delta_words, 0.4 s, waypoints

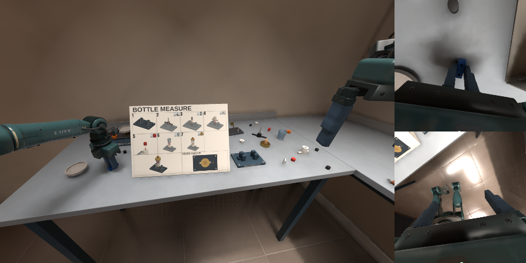R 282 125 183, 0 100 0, 99 0 -14, 110. L -387 436 441, 0 100 -1, 94 0 -34, 18. Base. Head 8 30. Camera 451, 0 50 86, 100 0 0

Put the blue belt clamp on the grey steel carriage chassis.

R up 2 L up 2 close 11
